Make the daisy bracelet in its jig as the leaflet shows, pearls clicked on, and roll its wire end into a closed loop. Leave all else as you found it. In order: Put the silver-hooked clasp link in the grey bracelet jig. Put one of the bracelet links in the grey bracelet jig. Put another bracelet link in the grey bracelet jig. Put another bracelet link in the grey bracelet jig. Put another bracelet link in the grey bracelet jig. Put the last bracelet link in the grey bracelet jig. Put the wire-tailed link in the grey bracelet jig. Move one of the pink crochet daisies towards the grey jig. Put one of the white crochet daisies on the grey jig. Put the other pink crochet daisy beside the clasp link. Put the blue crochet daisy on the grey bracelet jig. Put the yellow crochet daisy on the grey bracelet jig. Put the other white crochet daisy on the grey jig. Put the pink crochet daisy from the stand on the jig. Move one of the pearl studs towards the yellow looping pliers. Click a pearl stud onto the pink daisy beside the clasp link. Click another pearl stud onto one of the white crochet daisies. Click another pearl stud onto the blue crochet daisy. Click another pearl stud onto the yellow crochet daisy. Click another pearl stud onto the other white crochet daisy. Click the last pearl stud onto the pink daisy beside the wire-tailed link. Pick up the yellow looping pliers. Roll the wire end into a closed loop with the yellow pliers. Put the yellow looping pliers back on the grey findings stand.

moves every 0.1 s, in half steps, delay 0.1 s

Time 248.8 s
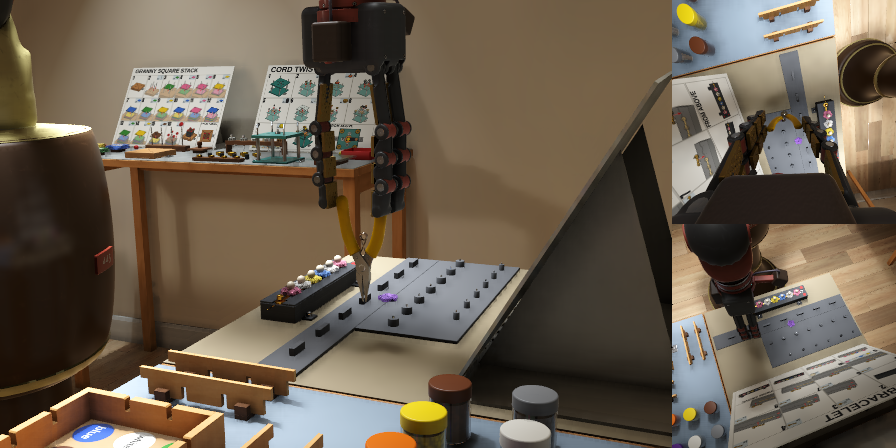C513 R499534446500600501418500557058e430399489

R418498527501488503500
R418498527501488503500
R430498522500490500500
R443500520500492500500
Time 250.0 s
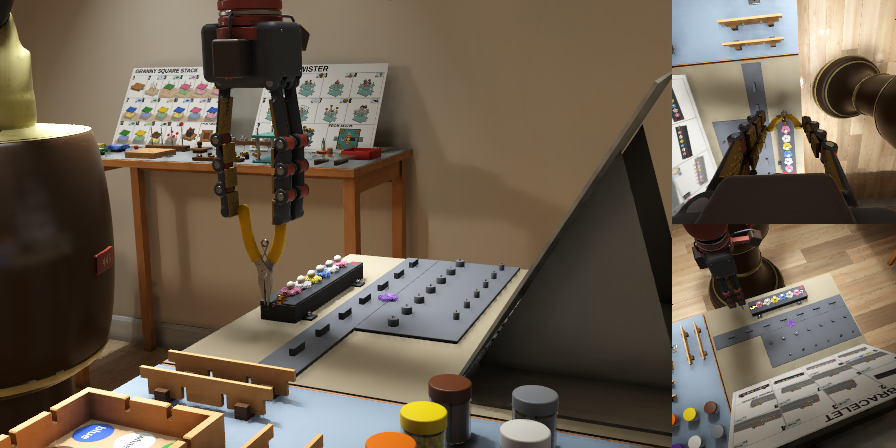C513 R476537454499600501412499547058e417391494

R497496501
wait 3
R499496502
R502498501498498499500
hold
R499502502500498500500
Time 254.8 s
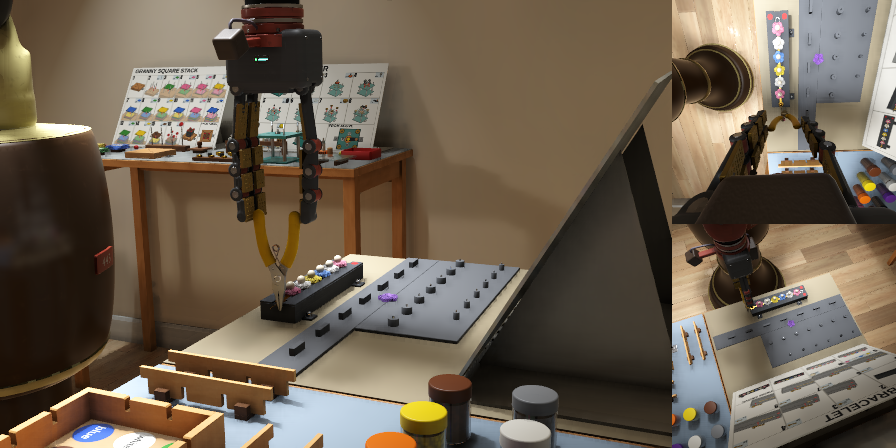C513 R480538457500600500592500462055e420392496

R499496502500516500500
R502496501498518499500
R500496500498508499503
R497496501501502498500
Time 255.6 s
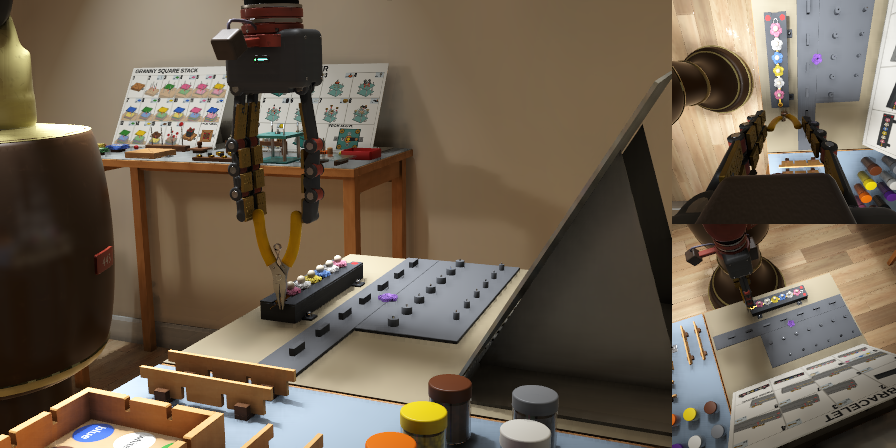C513 R480538457501600500590499457058e420391496

hold
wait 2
R497492501
R497488501
R497488501
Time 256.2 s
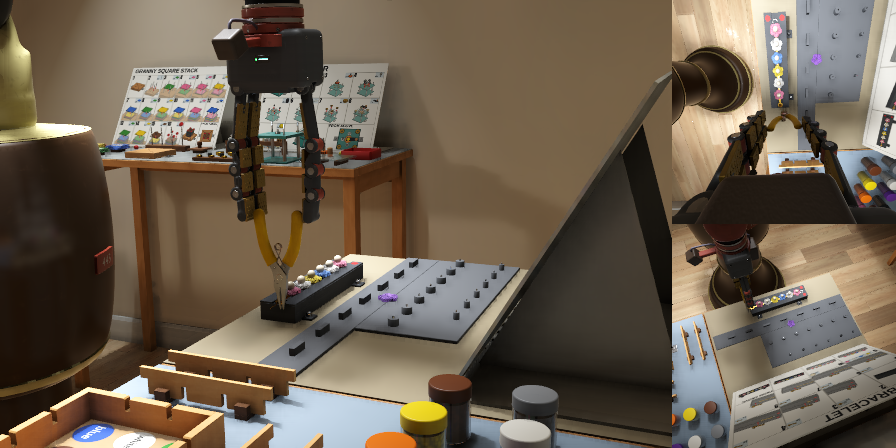C513 R480538457501600500590499457058e420391496

R499490504500504500500
R499492502500520500500
R502494501500540500500
R503496497500568500500
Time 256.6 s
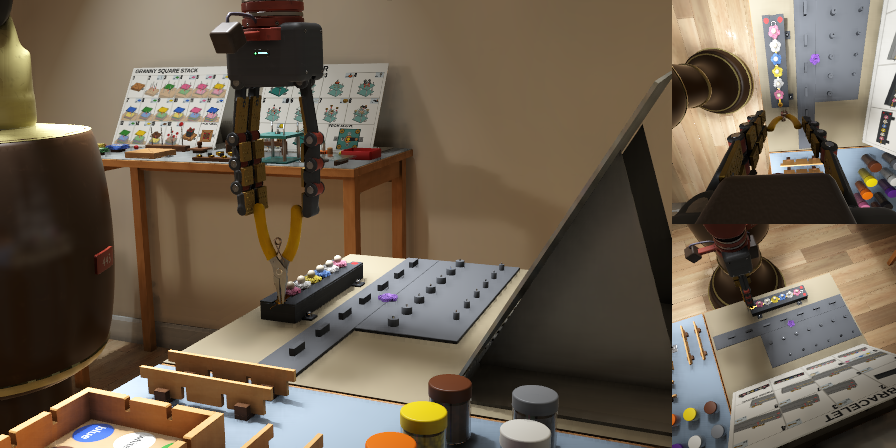C513 R480537458501600500588499452058e419391497

R503496497499588502500
R502496494499598502500
R502496494500598500500
R500498494500598500500
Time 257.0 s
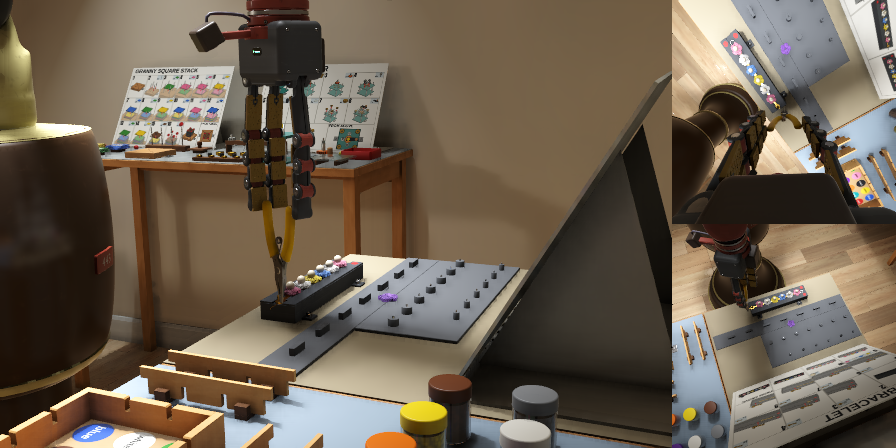C513 R481537457500600499548499412058e420391496

R500496494500600500500
R498496493498600499500
R496494492498600499500
R494496494500598500500
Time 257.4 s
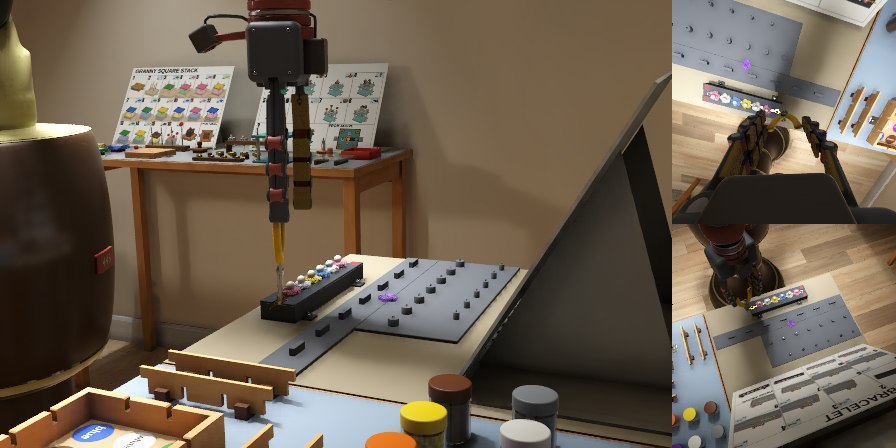C513 R481537456500600499479499402058e420392495

R494496494500598500500
R491496495500600500500
R491494495500600500500
R490496497500598500500
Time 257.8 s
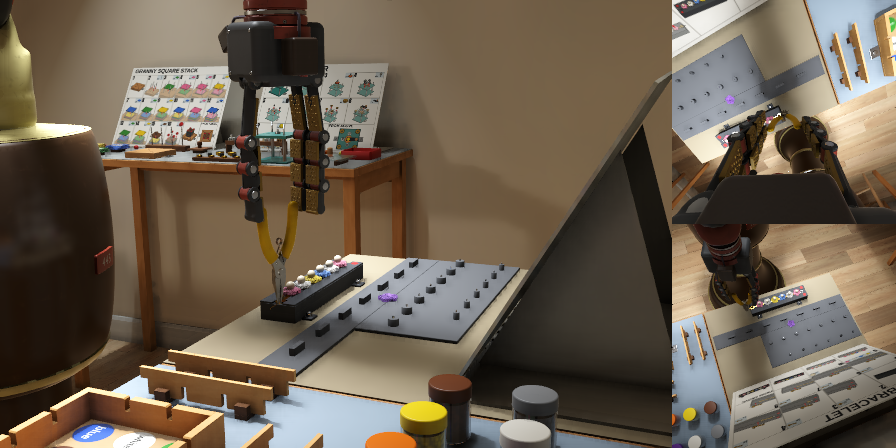C513 R480537455499600500420499440058e420392494

R490496499500598500500
R489498501498600499500
R491496503498600499500
R490496505500598500500
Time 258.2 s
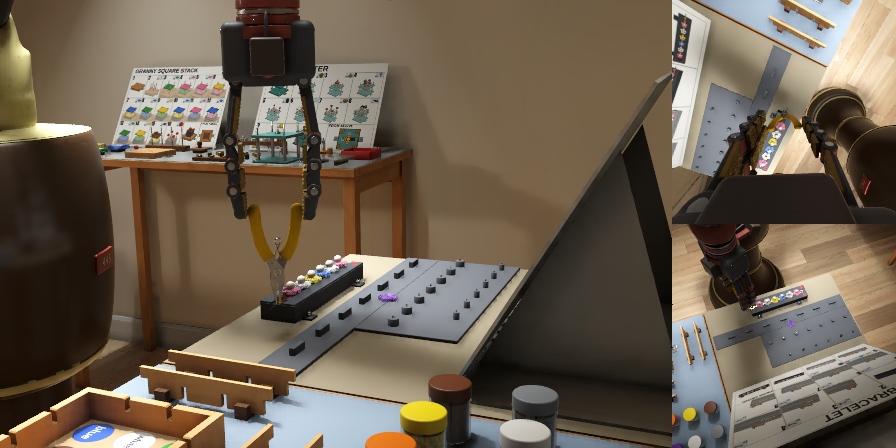C513 R479536454499600500400499507058e419391494

R489496507500598500500
R489498507500600500500
R491498508500600500500
R493496508500598500500
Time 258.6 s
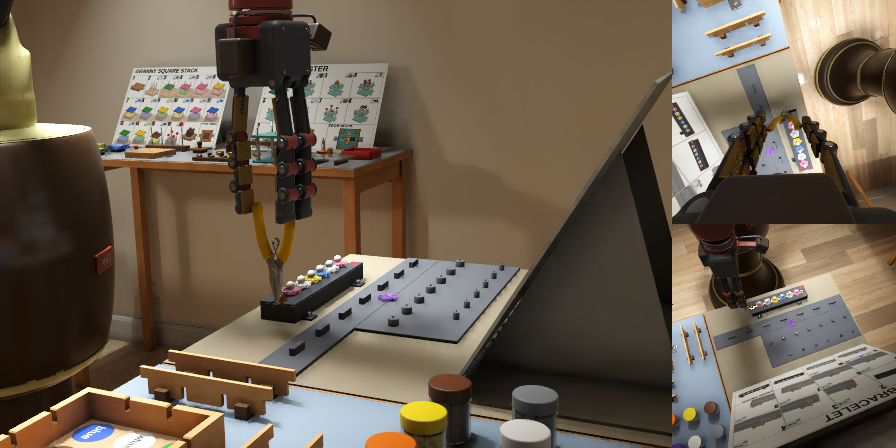C513 R478537455499600501429499571058e418391495

R493496508500594500500
R496496507500572500500
R496496505500546500500
R499496504500522500500
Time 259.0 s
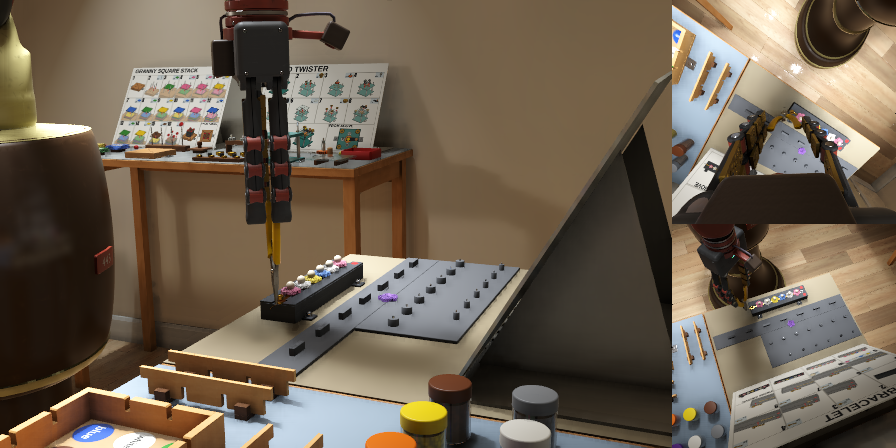C513 R478537456500600501486499599058e417390495

hold
hold
hold
R497496501500482500500
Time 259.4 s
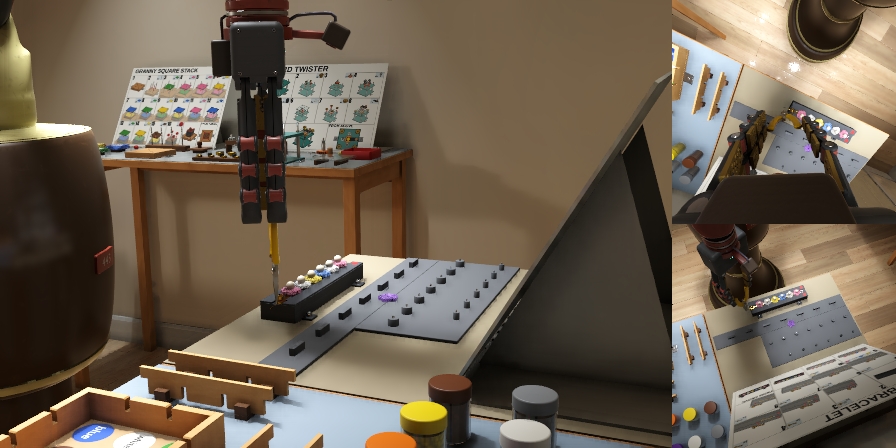C513 R478537456500600501495499600058e417390495

R496496499500460500500
R497496497500436500500
R499496496500418500500
R501496496500410500500
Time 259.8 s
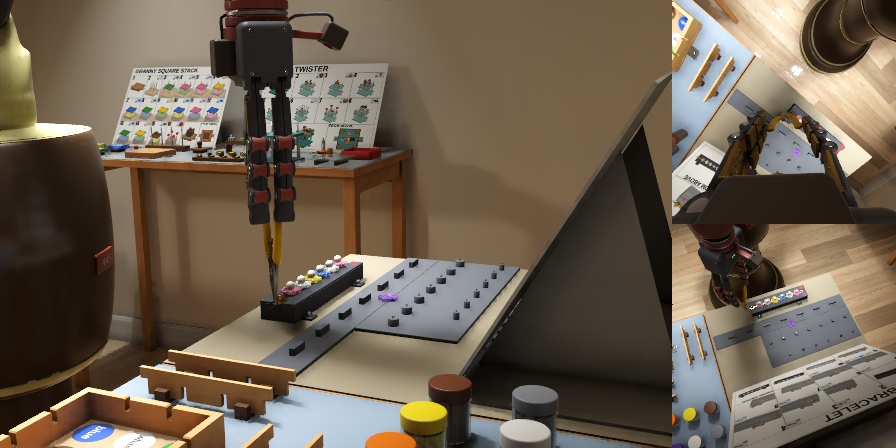C513 R478537456499600501463499593058e417390495

R503496497501408498500
R503496497501408498500
R503496497500406500500
R503496499498406499500
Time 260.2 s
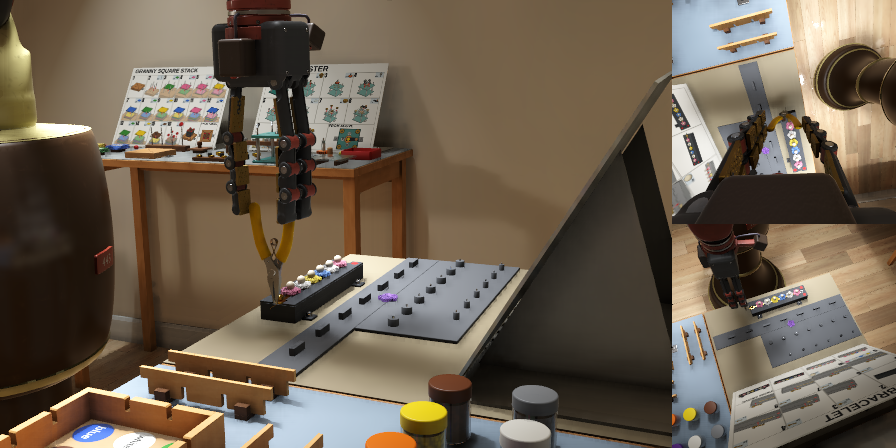C513 R478537455499600501418499557058e418391494

R504496501498408499500
R501496503500408500500
R503496503500408500500
R503496503500408500500
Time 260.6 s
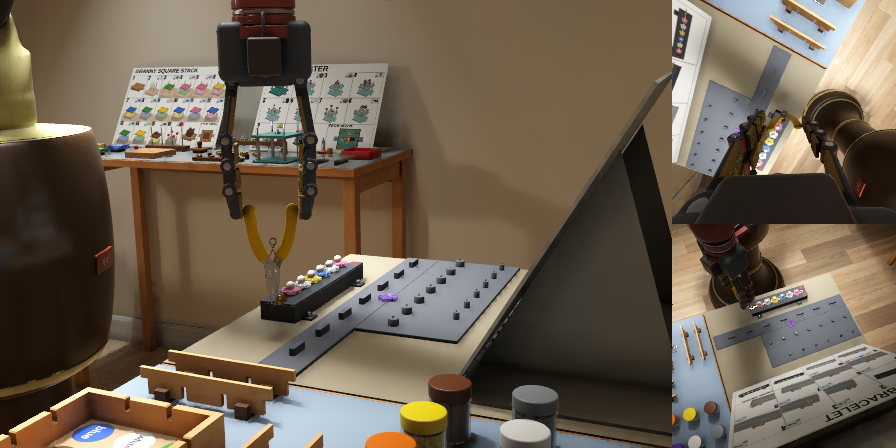C513 R478536455499600500401499486058e418391494

R503496505500412500500
R503496505500432500500
R501496504500456500500
R499496504500480500500
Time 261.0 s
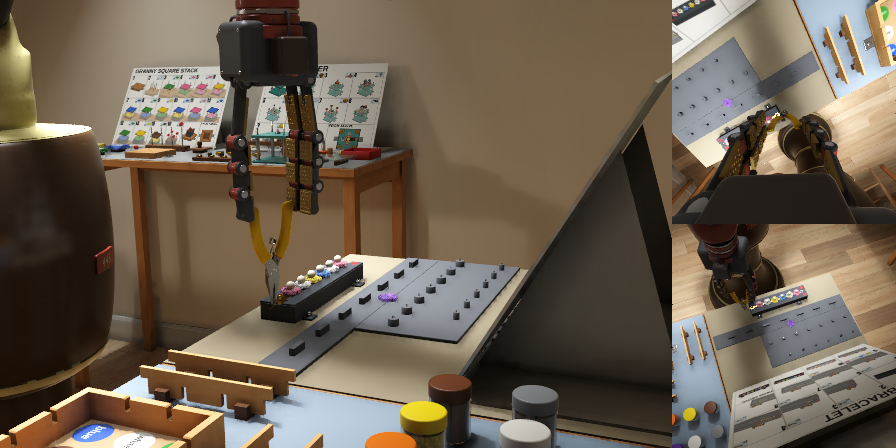C513 R478536455499600499423499436058e419391494

hold
hold
R496498501500518500500
R494498500500536500500
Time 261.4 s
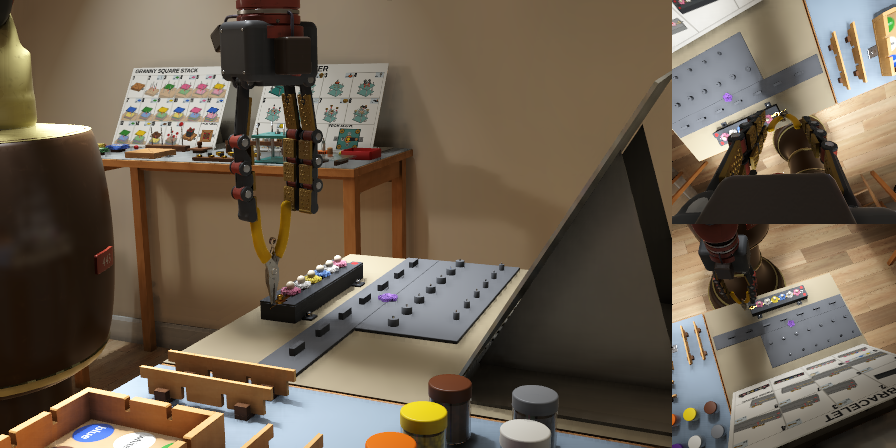C513 R478536455499600499426499433058e419391495

R494498500500546500500
R495496503500546500500
R495496503500546500500
R493496502498546499500
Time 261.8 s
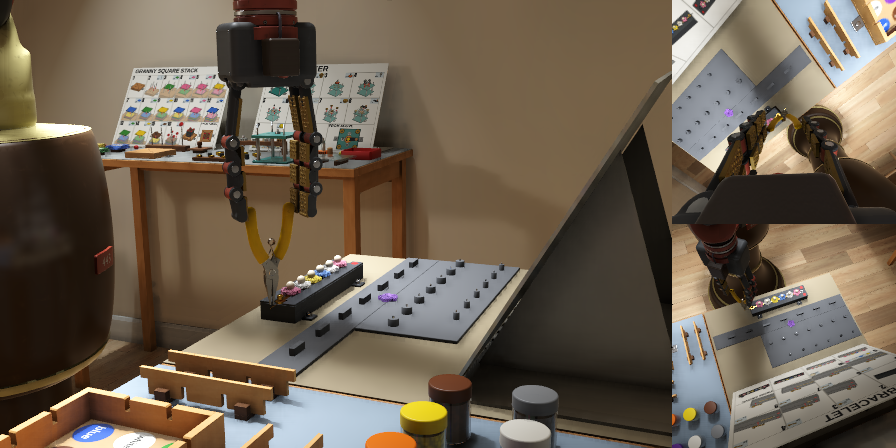C513 R478537455499600500409499459058e419391494

R494496500498546499500
R494496500500546500500
R494496500500546500500
R494496500500546500500
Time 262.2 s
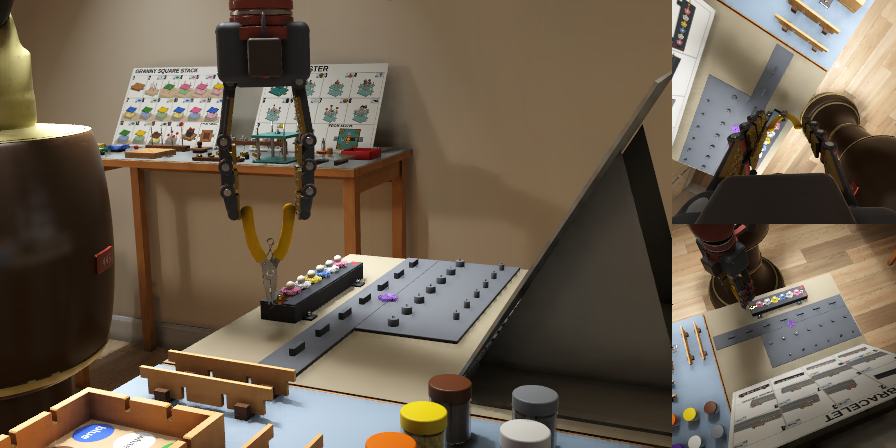C513 R477537455499600500400499492058e418391494

R494496500500544500500
R496496501500544500500
R496496501500536500500
R496498501500526500500
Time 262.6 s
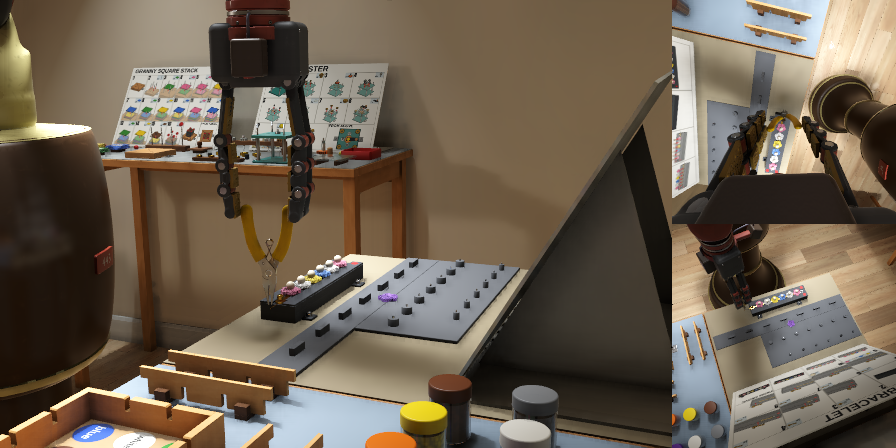C513 R477537455499600500403499524058e418391494

R496500501500514500500
R496502501
R497504501
R497504503
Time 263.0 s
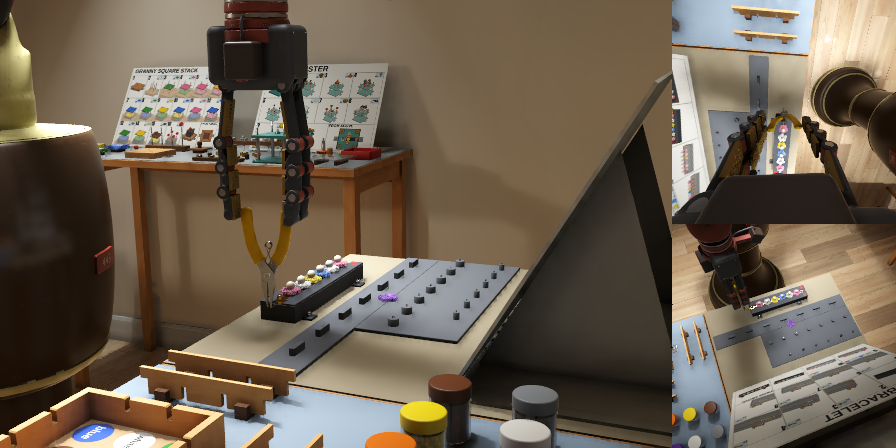C513 R477538454499600501405498532058e418391494

hold
hold
R499496502
hold
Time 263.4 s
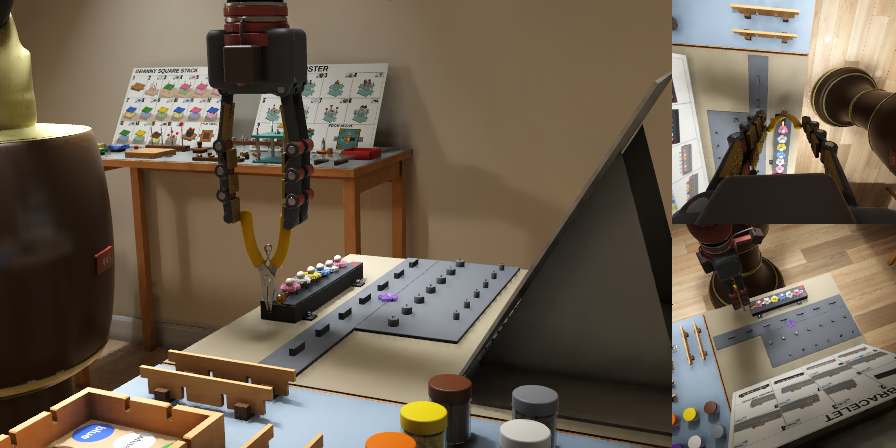C513 R476538455499600501405498532058e418391494

hold
hold
hold
hold
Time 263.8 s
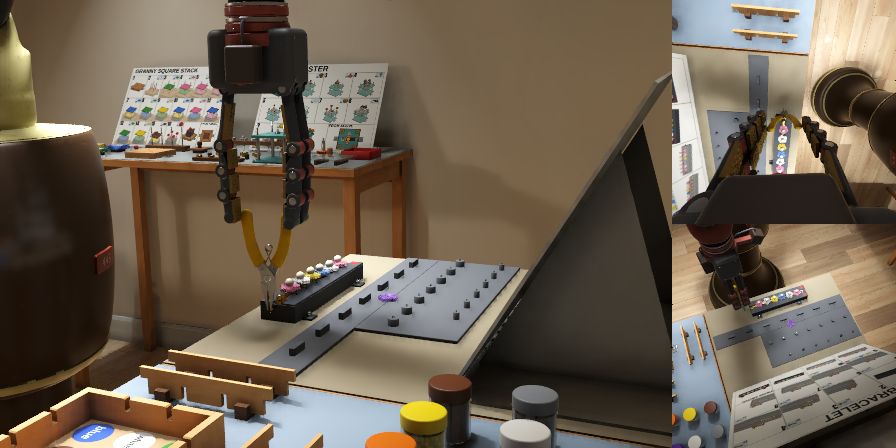C513 R477538454498600501405498532058e418391494

R497494501
R497492501
R499490502
R499490504
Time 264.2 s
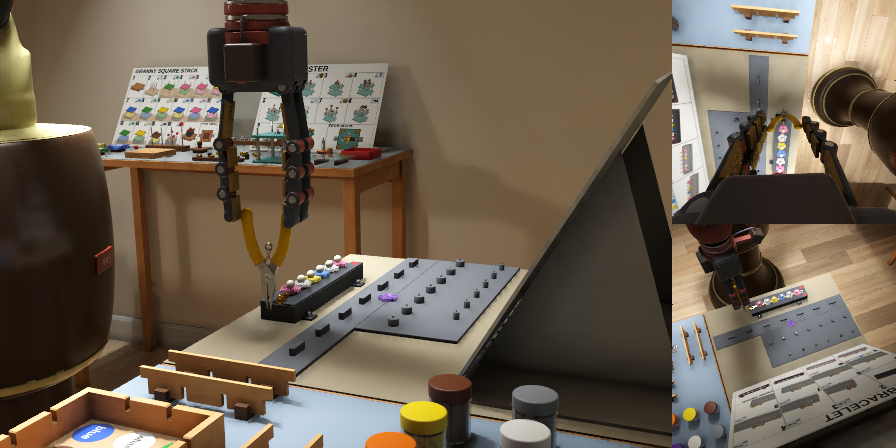C513 R477538454499600501405498532058e418391494

hold
hold
hold
R497498501498504499500
R499498502498508499500
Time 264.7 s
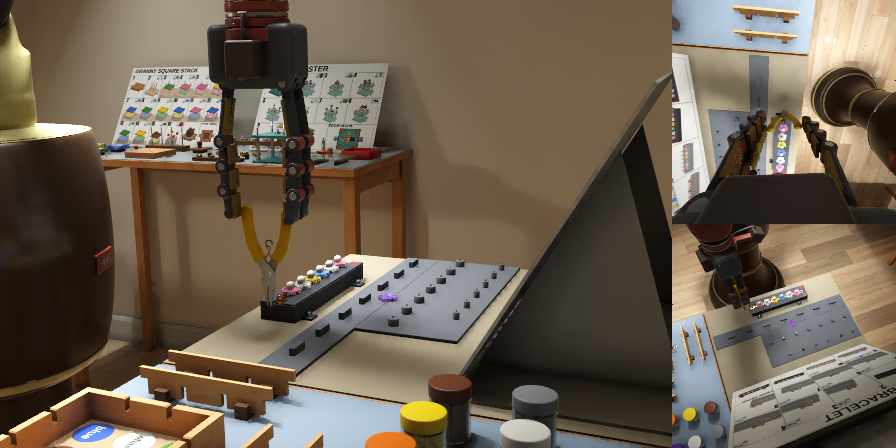C513 R477537455499600501405498532058e418391494

R499498502500508500500
R499500502501506498500
R499502502
R497502503
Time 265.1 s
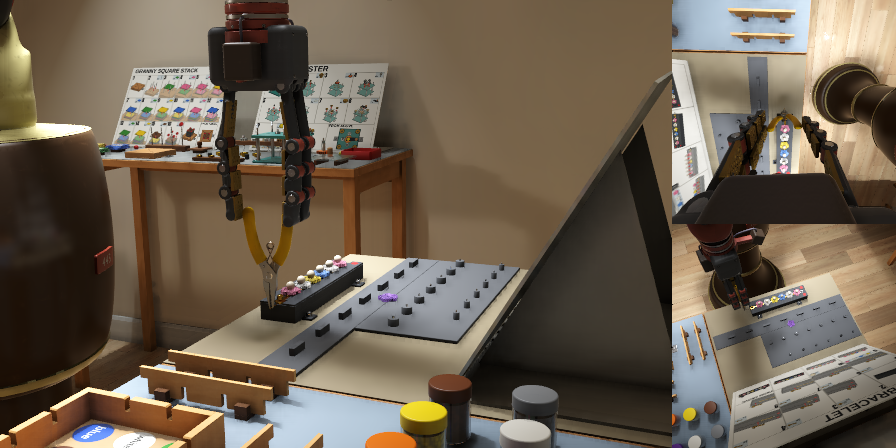C513 R477538455499600500407499537058e418391494

hold
hold
R499496502
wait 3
R497494501
R497490501
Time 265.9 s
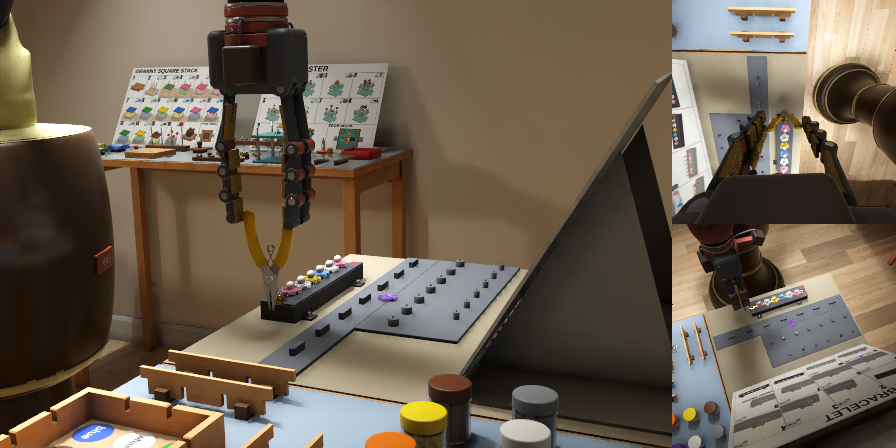C513 R477538455499600500407499537058e418391494

R497488501
R499490502500496500500
R500492500500476500500
R501494498500456500500
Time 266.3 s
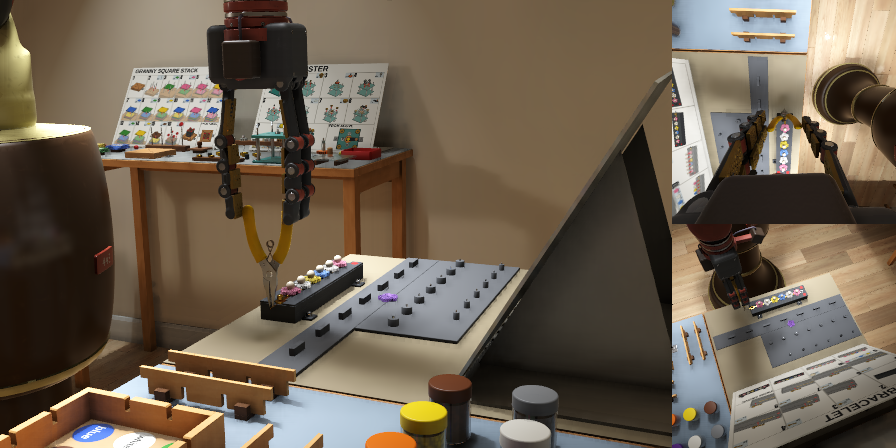C513 R477537455499600500406499534058e418391494

R501496498500452500500
R501496498500460500500
R498496499500476500500
hold
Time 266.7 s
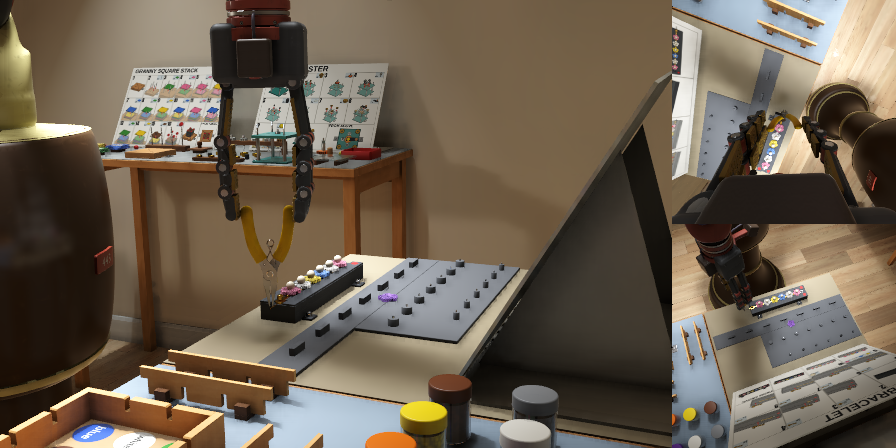C513 R477537454499600500400499504058e418391494

hold
hold
R497498501
R496498501500502500500
R496500501
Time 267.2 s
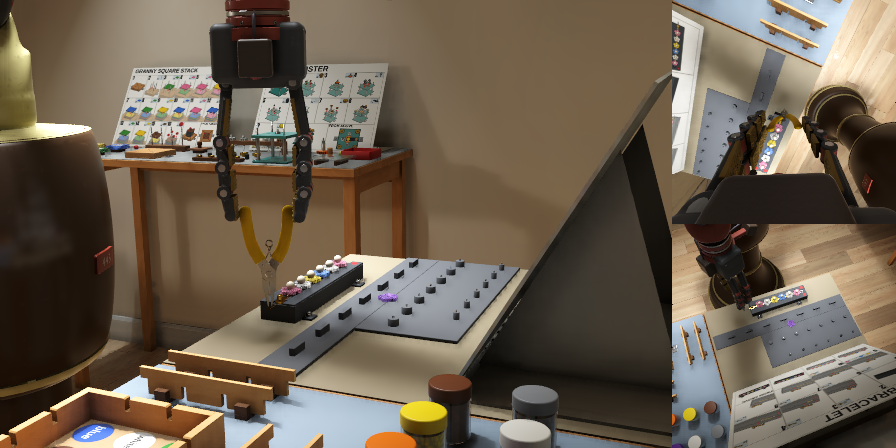C513 R477537454499600500400499503058e418391494

R497502501500502500500
R497504501
R497502501
hold
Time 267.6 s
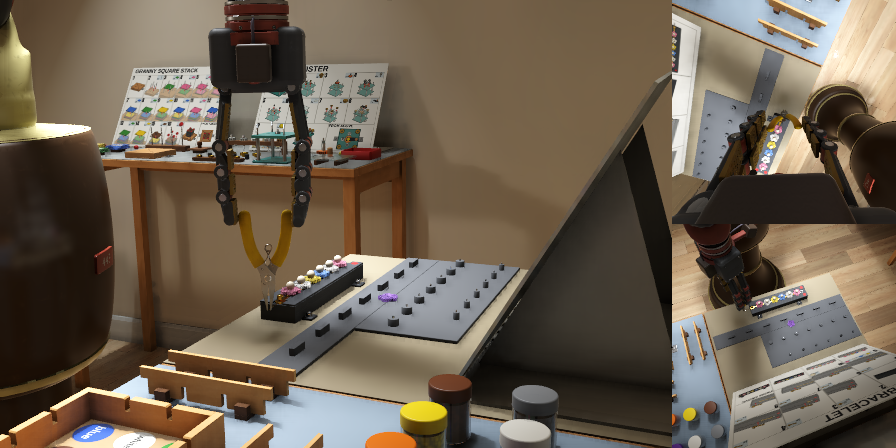C513 R477538453499600501400499504058e418392493

hold
hold
hold
R499496504498508499500
R499498504500514500496
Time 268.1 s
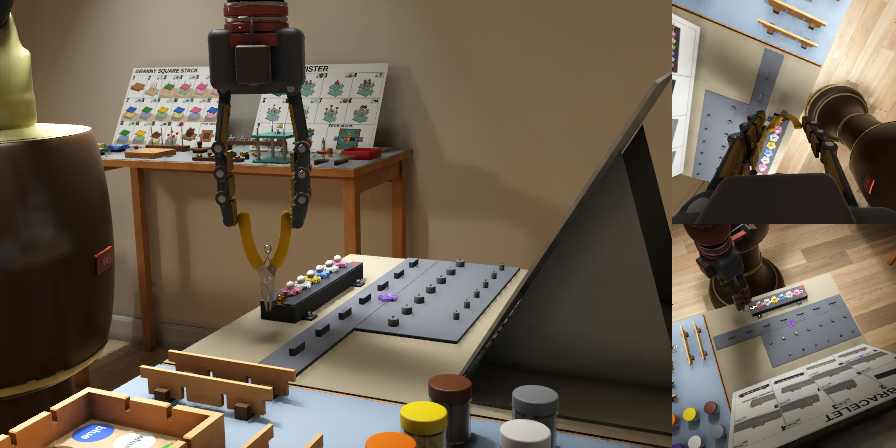C513 R477538453499600500400499504058e418392493

R499498504500510500500
hold
hold
R497494501500496500500
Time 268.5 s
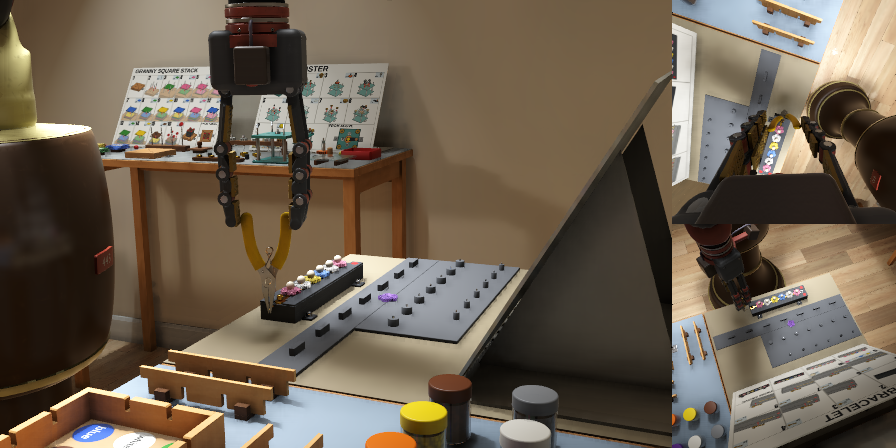C513 R477539454499600500401499510055e418392493

R501494503500474500500
R503496503500448500500
R505498506500422500500
R505496506500408500500
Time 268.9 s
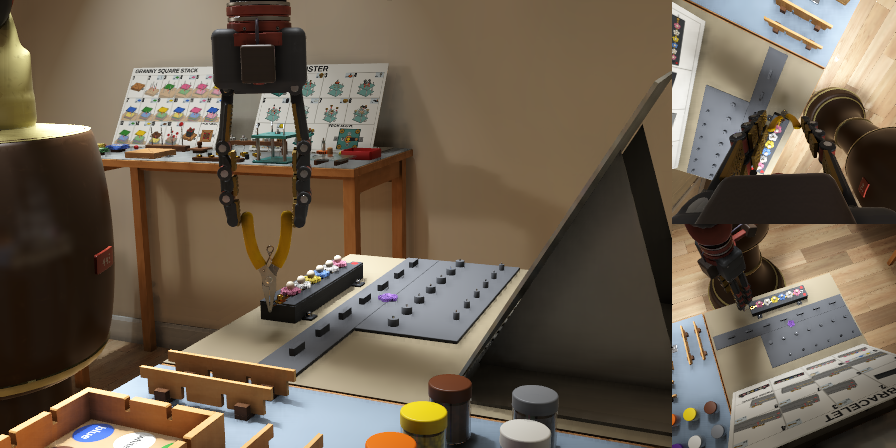C513 R477538454499600500400499492055e419392493

R506496506500410500500
R505496506500418500500
R504496508500424500500
R504496508501424498500
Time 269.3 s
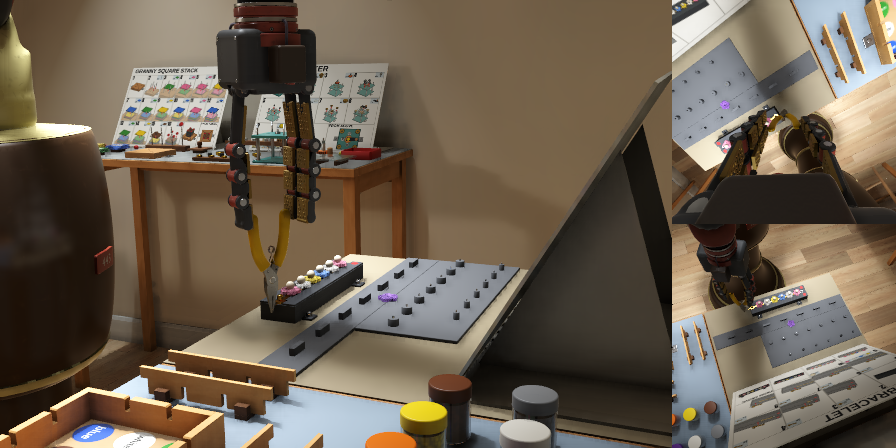C513 R478538454499600500424499435055e420392493

R503496509501424498500
R501496509500424500500
R501496509500424500500
R501498509500424500500
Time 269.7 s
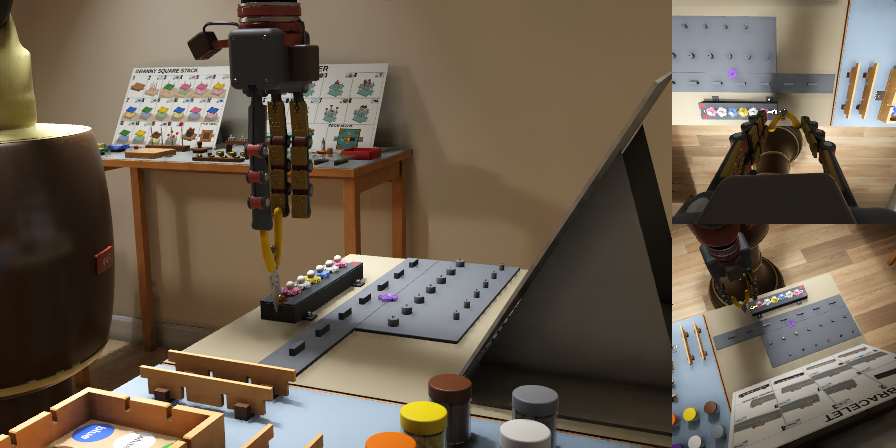C513 R479538455499600499469499405055e420392494

R499498508500426500500
R499498510500426500500
R499496510501424498500
R499496510501424498500
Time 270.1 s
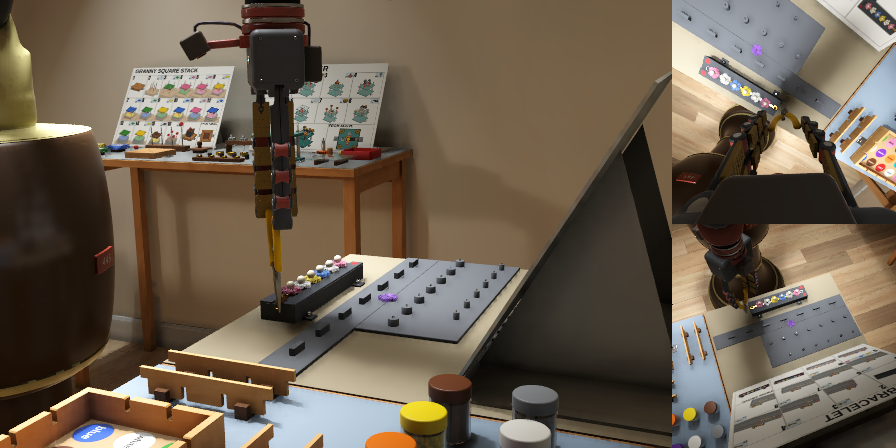C513 R479539455500600499522499403055e420392495

R499496508500424500500
R499496508500424500500
R498496508500424500500
R495496509500428500500
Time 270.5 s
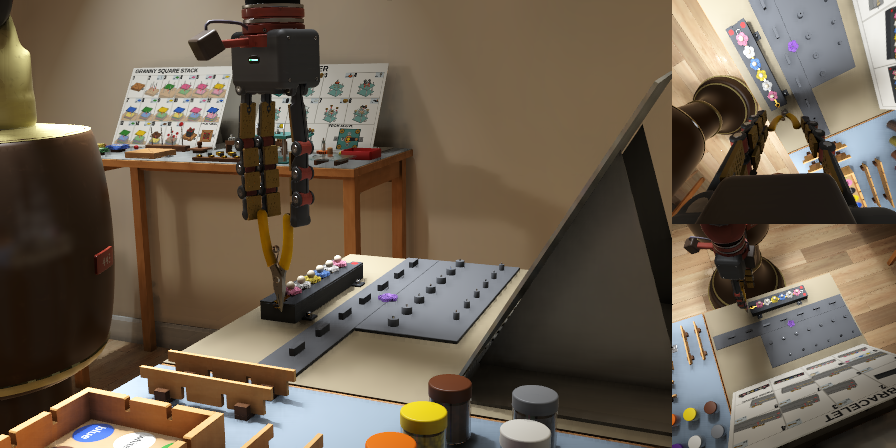C513 R480538456501600499570499429055e420392496

R496496507500440500500
R498496506500458500500
R499496504500490500500
R499496502500516500500
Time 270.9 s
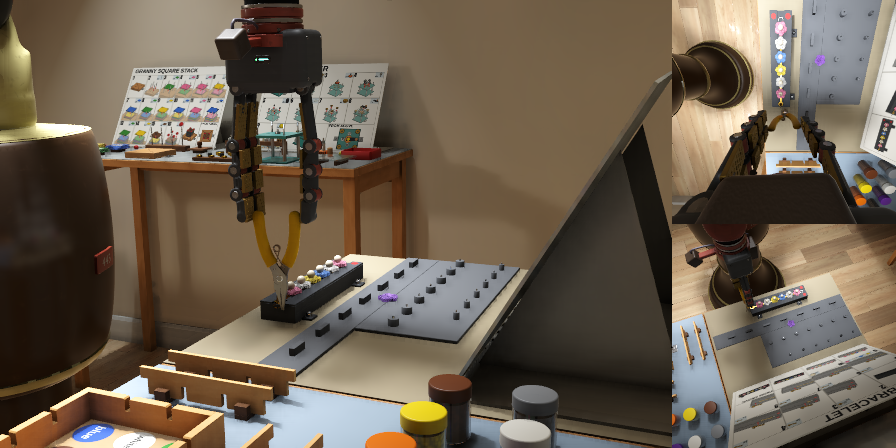C513 R480538457501600500593499462055e420391496

R499496502500518500500
R499496502500508500504
R497496501
hold
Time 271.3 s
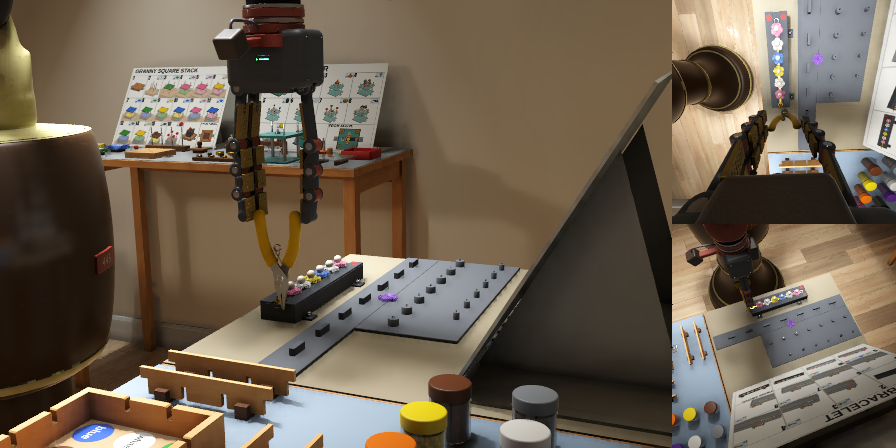C513 R480538457500600500590500457055e420391496

hold
hold
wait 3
R499492502
R497490501
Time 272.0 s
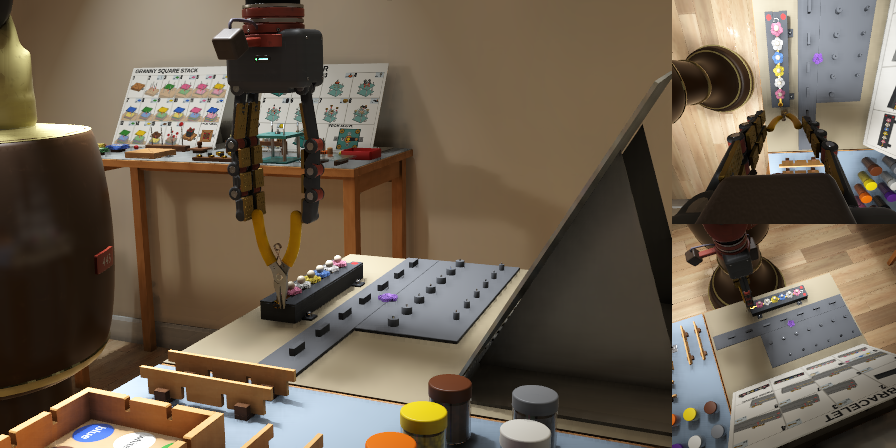C513 R480538457500600500590500457059e420391496

R497488501
R497490501498504499500
R502492501498520499500
R502496501500542500500
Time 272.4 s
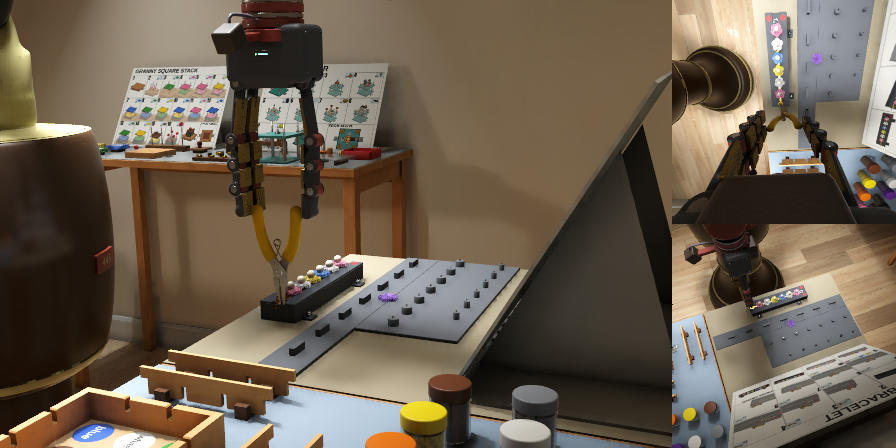C513 R480537457501600500590499456059e419391497

R503496499500568500500
R501496496500588500500
R502496494501596498500
R500496494500598500500
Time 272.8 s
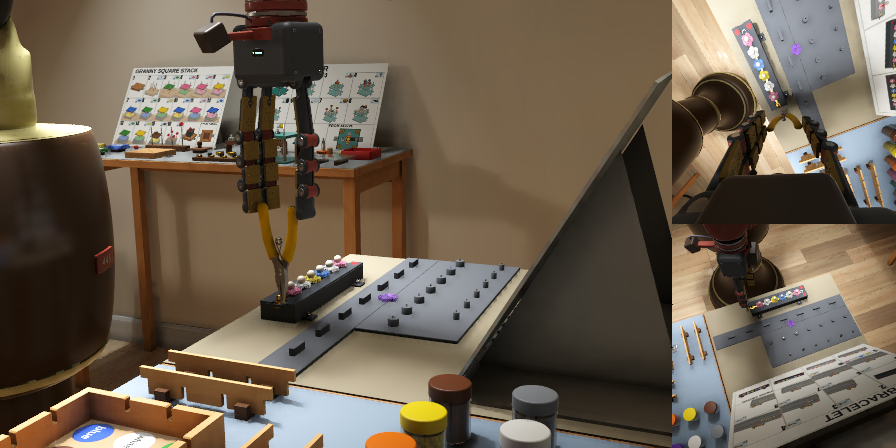C513 R480537457500600499569499428059e420391496

R499496496500600500500
R499496497500600500500
R497496495500600500500
R495496494500598500500
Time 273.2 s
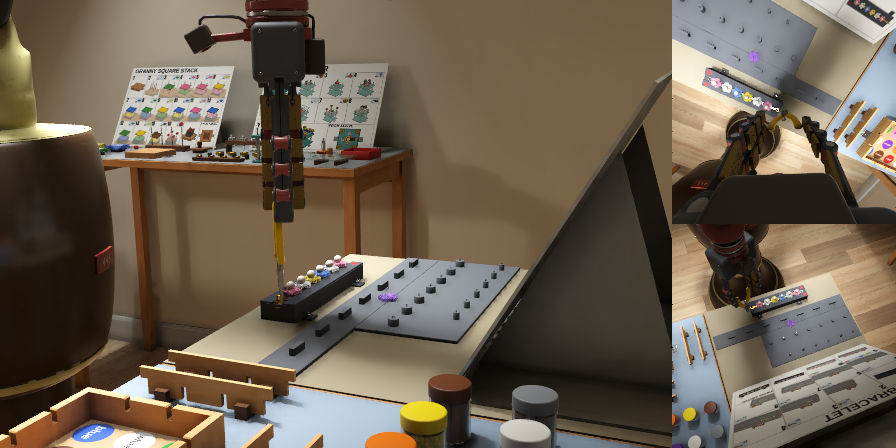C513 R480537456500600499496499400059e420391495

R495496494498598499500
R495496494498600499500
R495496496500600500500
R492496498500598500500
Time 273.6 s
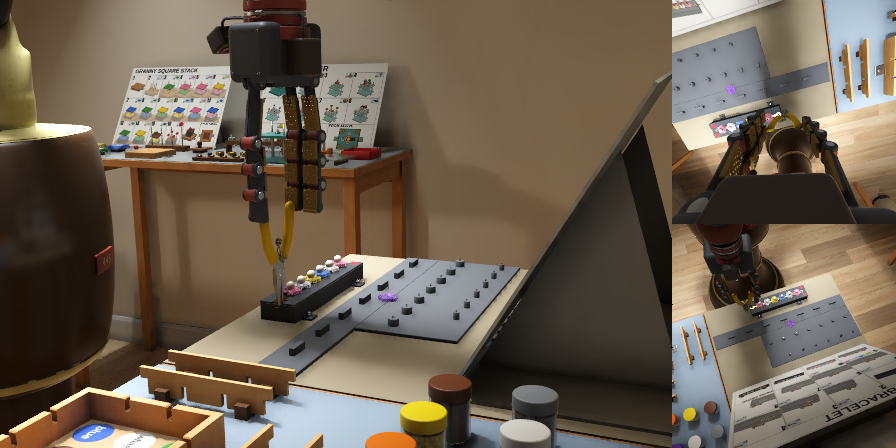C513 R480537455499600499432499427059e420391495

R492496499500598500500
R492496499500600500500
R489496501500600500500
R489496501500598500500
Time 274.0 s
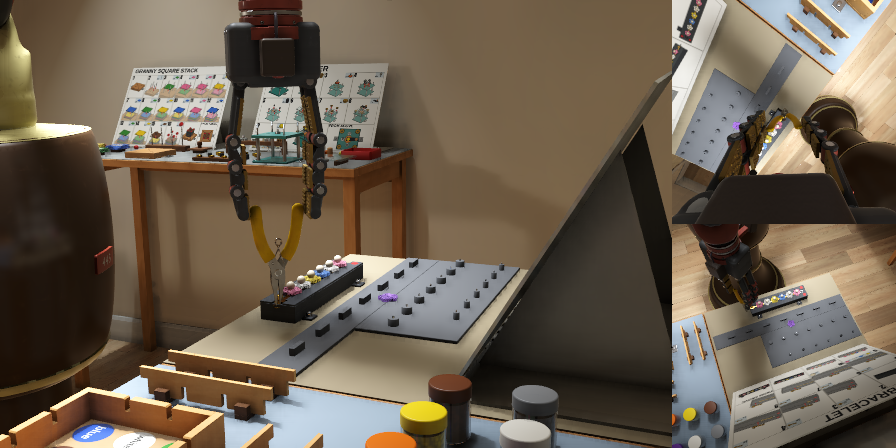C513 R480537455499600500401499489059e419391494

R491496503500598500500
R492496506500600500500
R492496506500600500500
R492496506500598500500
